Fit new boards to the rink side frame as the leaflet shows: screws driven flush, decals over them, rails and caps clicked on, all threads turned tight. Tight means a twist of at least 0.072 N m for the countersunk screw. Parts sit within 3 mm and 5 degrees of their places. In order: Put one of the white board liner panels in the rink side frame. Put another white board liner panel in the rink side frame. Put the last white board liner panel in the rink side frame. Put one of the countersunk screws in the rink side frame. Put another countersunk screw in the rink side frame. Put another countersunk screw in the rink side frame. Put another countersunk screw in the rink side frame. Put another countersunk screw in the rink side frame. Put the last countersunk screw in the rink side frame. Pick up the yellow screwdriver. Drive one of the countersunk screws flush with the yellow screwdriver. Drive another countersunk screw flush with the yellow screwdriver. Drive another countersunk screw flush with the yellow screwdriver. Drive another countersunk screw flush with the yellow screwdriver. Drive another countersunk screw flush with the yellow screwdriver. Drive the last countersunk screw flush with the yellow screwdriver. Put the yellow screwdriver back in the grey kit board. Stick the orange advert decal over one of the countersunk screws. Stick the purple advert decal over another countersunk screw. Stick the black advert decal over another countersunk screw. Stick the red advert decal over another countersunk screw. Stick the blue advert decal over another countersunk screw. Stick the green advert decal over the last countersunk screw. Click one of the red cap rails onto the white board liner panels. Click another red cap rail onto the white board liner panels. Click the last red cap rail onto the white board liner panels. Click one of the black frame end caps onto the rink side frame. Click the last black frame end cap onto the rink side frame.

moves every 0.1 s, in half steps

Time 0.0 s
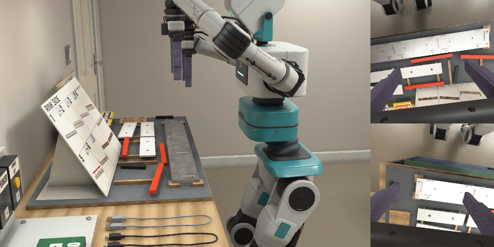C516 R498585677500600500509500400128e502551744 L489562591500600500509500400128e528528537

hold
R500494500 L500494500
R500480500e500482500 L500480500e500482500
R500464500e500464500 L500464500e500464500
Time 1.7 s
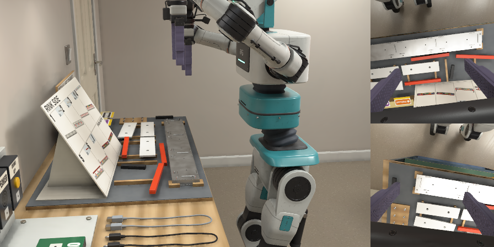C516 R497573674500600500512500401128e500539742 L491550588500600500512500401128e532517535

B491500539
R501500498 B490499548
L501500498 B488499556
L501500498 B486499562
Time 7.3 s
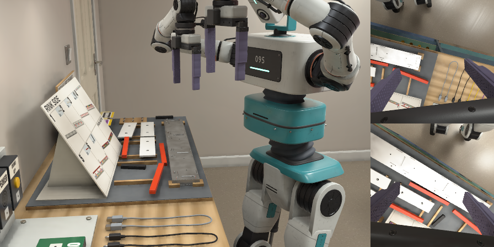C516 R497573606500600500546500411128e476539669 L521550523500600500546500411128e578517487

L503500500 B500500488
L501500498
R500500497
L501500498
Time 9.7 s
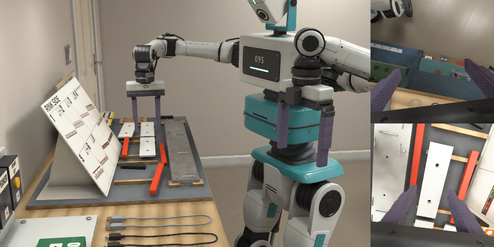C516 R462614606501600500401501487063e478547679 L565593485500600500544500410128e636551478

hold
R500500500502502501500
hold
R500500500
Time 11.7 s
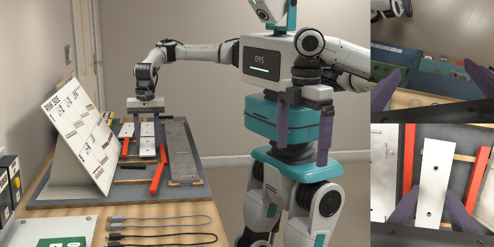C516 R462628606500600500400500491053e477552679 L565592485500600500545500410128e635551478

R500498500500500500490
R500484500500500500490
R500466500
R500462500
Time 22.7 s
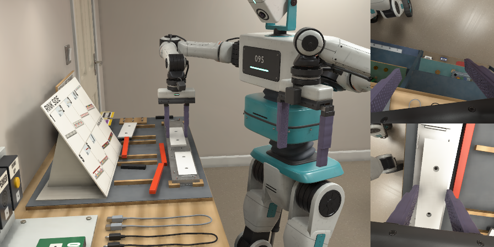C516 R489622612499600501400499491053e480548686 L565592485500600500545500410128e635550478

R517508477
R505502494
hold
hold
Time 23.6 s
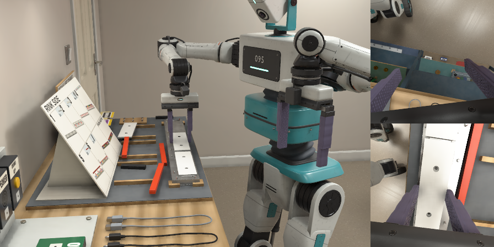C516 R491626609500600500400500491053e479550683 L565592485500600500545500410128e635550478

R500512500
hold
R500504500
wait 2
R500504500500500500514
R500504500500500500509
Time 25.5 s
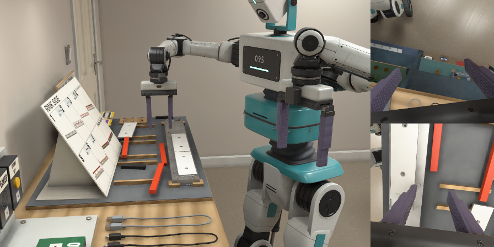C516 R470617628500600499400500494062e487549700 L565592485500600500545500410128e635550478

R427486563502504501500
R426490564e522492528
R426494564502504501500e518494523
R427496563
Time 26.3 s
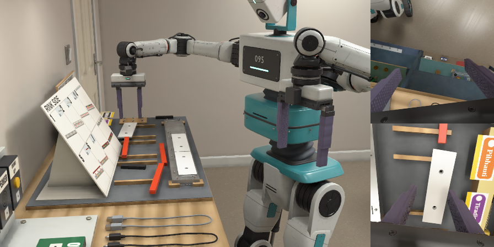C516 R440615654501600500400501499062e493549708 L565592485500600500545500410128e635550478

R472500524
R487500511
hold
R500500500500502500500
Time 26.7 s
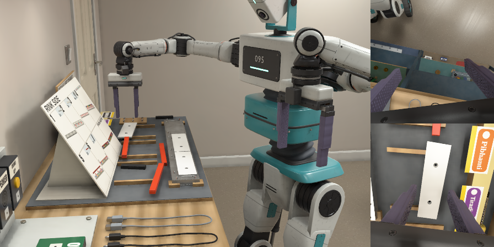C516 R437614656500600500400500498062e493549707 L565592485500600500545500410128e635550478

hold
hold
R500526500
R498550499
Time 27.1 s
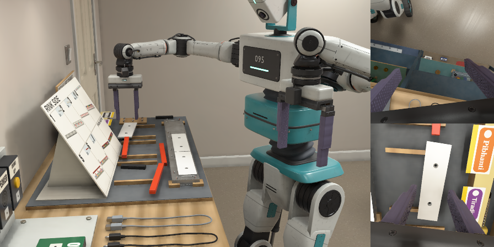C516 R438618656500600500400500499062e492550707 L565592485500600500545500410128e635550478

R498552499
R500540500
R500532500
R500528500
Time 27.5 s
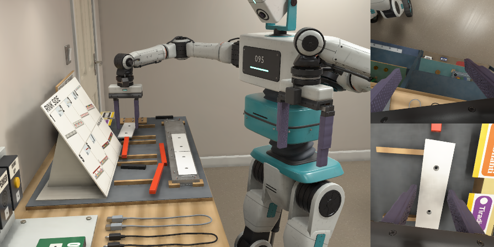C516 R437627656500600500400500499062e492552707 L565592485500600500545500410128e635550478

R500518500
hold
hold
R500498500499500502460
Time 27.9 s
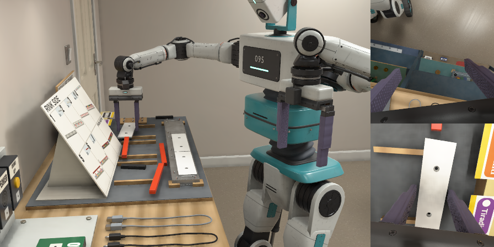C516 R437628656500600500400500499062e492553707 L565592485500600500545500410128e635550478

R500500500499500502460
R500500500500500500460
hold
R501500498500500500490
R498500499500500500490
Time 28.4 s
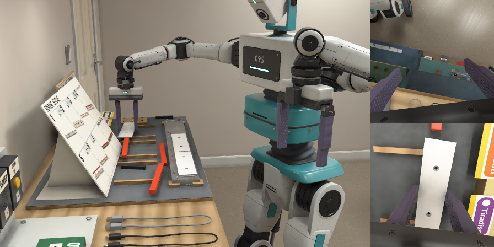C516 R437628656500600500400500499053e493553707 L565592485500600500545500410128e635550478

R500496500500500500490
R500482500
R500468500
R500464500
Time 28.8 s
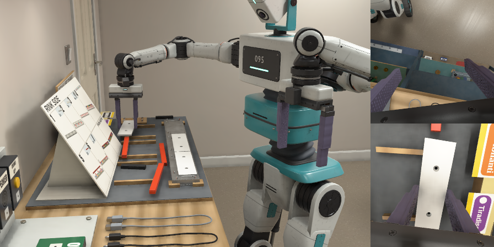C516 R437625656500600500400500499053e493552708 L565592485500600500545500410128e635550478

R500470500
R500482500
R500494500501500498500
hold
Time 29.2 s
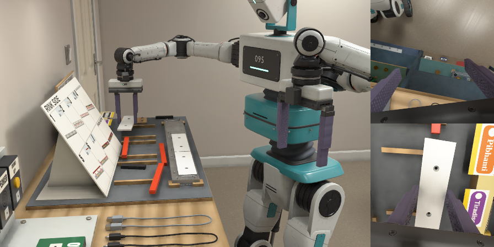C516 R437621656500600500400500499053e493551707 L565592485500600500545500410128e635550478

hold
R526494502
R553488502500498500500
R574482504499496502500
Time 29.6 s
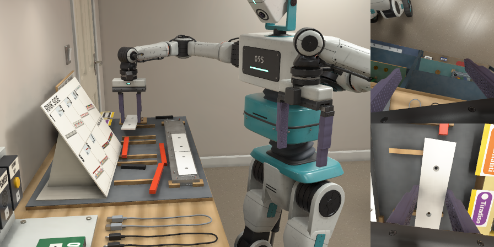C516 R441620656500600500400500499053e495551711 L565592485500600500545500410128e635550478

R585482505500496500500
R590488506500496497500
R592496506500496497500
R592506506500494497500
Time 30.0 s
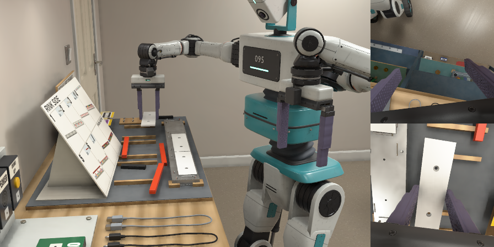C516 R462617658499600500400499496053e505552720 L565592485500600500545500410128e635550478

R590514506
R587522507500496497500
R582526506501496498500
R565524503
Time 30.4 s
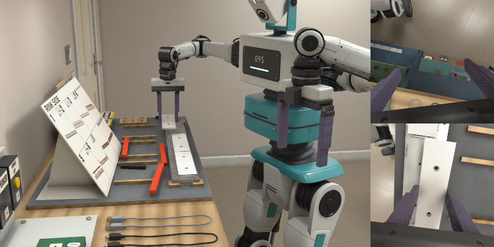C516 R481621659499600500400499492053e515553726 L565592485500600500545500410128e635550478

R545516503500498497500
R523508502
R507502500
R501500498500500500500
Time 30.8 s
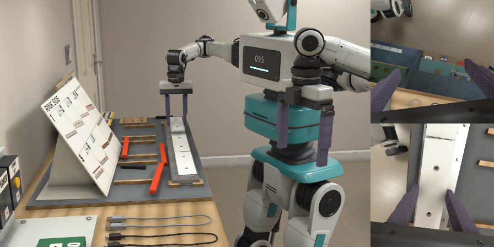C516 R487623659500600500400500491053e518553728 L565592485500600500545500410128e635550478

hold
R500500500
R499508502
R499516502
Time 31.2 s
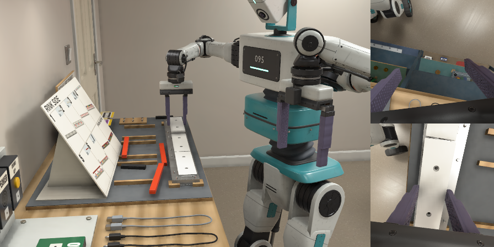C516 R487624659500600500400500491053e518553728 L565592485500600500545500410128e635550478

R500516500
R500512500
R500506500
R500504500
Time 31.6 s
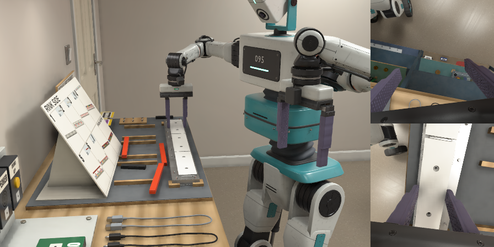C516 R487626659500600500400500491053e518553728 L565592485500600500545500410128e635550478

hold
hold
R500504500500500500514
R500504500500500500509
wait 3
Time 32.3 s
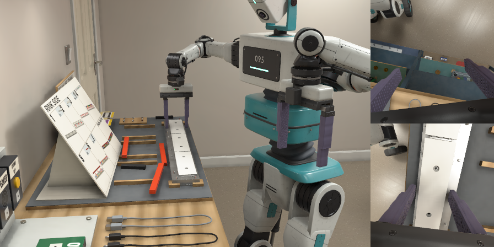C516 R487627659500600500400500491067e518553728 L565592485500600500545500410128e635550478

hold
hold
hold
R494490505
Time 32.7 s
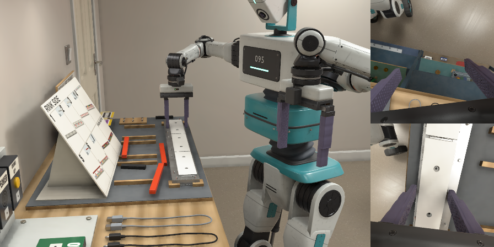C516 R487627659500600500400500491063e518553728 L565592485500600500545500410128e635550478

R482470514
R465460531500500500460
R446462550500500500460
R432470562500500500478
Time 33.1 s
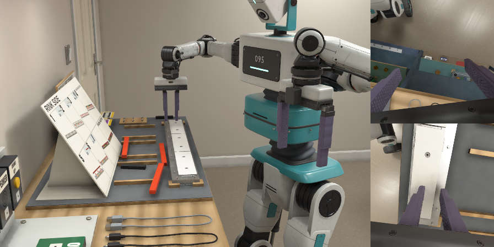C516 R480619666500600500400500491022e521553729 L565592485500600500545500410128e635550478

R426476567
R425484569
R425496569
R426508567
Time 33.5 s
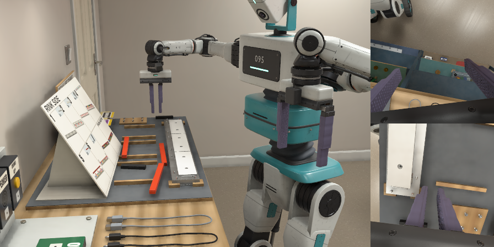C516 R465616679500600499400500491019e521553729 L565592485500600500545500410128e635550478

R426518567
R435520559
R451518546
R470512528
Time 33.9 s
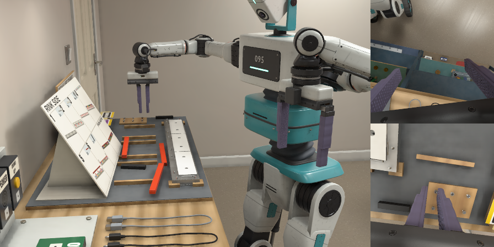C516 R450620693500600499400500491019e517553727 L565592485500600500545500410128e635550478

R487504511
hold
R500500500
hold
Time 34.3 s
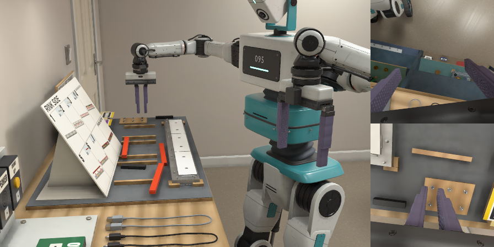C516 R448620695500600500400500491019e516553727 L565592485500600500545500410128e635550478

R500514500
R499536502
R499544502
R498536499
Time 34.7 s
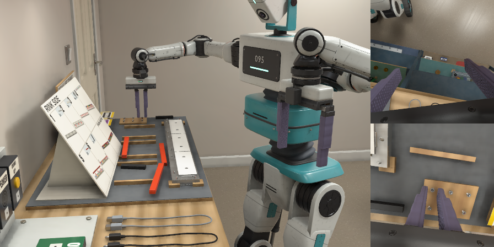C516 R448625695500600500400500491019e516553726 L565592485500600500545500410128e635550478

R500524500
R500510500
hold
hold
R500500500500500500495
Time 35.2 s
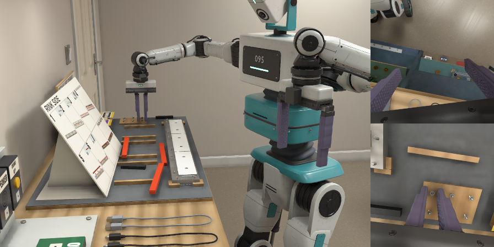C516 R448629695500600500400500491019e516553726 L565592485500600500545500410128e635550478

hold
hold
hold
R500500500500500500495
hold
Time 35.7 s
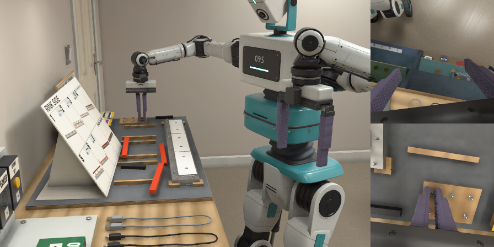C516 R448629695500600500400500491010e516553726 L565592485500600500545500410128e635550478

R500500500500500500497
hold
hold
hold
R500488500500500500497
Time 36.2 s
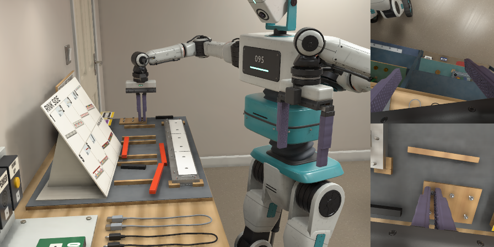C516 R448629695500600500400500491008e516553726 L565592485500600500545500410128e635550478

R500468500
R500458500
R500462500
R500474500
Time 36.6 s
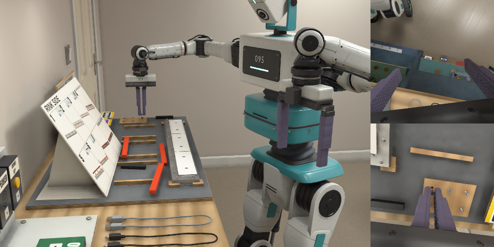C516 R448623695499600500400499491008e516553727 L565592485500600500545500410128e635550478

R500488500
hold
hold
hold
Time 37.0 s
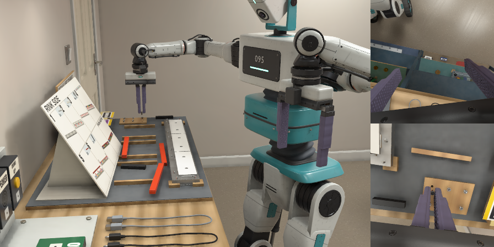C516 R448620695500600500400500491008e516553727 L565592485500600500545500410128e635550478

R510500470
R519500440
R527498418
R530498408
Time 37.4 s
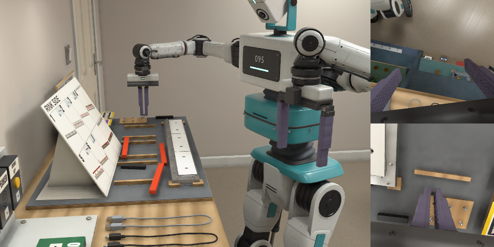C516 R452620681499600500400499491008e514553726 L565592485500600500545500410128e635550478

R532498402
R533498400
R532498402e457496471 Le500500500
R532498402
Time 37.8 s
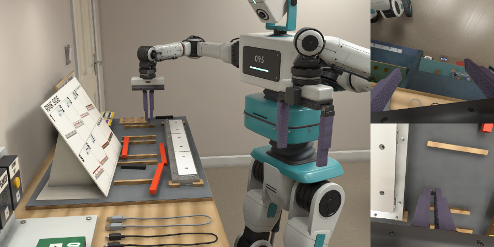C516 R459619660499600501400499491008e506553720 L565592485500600500545500410128e635550478

R530498401
R534500403
R532498402
R532498402
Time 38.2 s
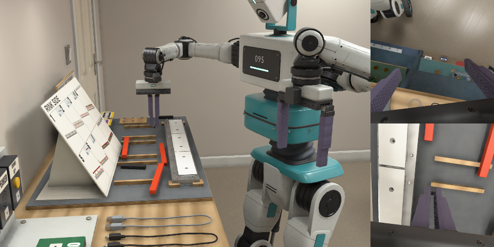C516 R466619641499600500400500491008e495553710 L565592485500600500545500410128e635550478

R533498400e445494430
R532498402e447492424 Le502496501
R532498402e453494419
R532500402
